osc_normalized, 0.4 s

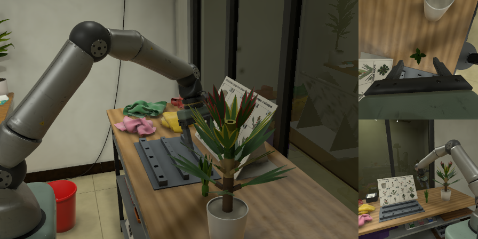R 607 115 186, 11 -31 -95, -95 -31 -1, 79. Base. Camera 230 -918 703, 26 89 -37, 96 -29 -2

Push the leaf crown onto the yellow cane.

[0.012, 0.009, -0.055, -0.026, 0.006, -0.004, -0.44, 0.000, 0.000, 0.000]
